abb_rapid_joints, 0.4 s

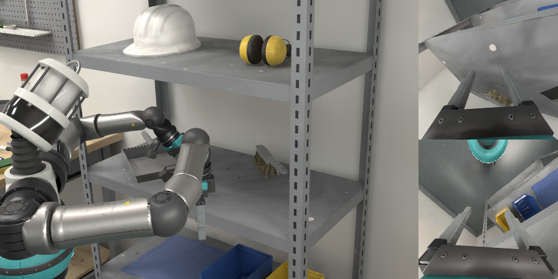R joints 93 12 -80 88 -88 101 -103, 399 40 77, 0 0 -100, 0 100 0, 80. L joints 6 84 5 115 -100 67 -116, 432 356 79, 58 -11 -81, -47 76 -44, 63. Torso joints 239. Camera 305 -1161 763, 10 93 -35, 99 -12 -4
T_ROB_R: MoveAbsJ [92.9,11.5,-79.8,87.7,-87.6,100.9,-103.4], vmax, fine, tool0;
T_ROB_R: g_MoveTo 80.0;
T_ROB_L: MoveAbsJ [5.6,84.5,4.5,115.3,-99.7,66.6,-115.7], vmax, fine, tool0;
T_ROB_L: g_MoveTo 62.7;
Set_torso [239.4];

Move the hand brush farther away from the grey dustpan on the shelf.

T_ROB_R: MoveAbsJ [92.7,11.5,-79.8,87.6,-87.7,100.8,-103.4], vmax, fine, tool0;
T_ROB_L: MoveAbsJ [16.5,65.3,-2.0,101.9,-114.0,51.9,-107.2], vmax, fine, tool0;
T_ROB_L: g_MoveTo 53.0;
Set_torso [240.5];
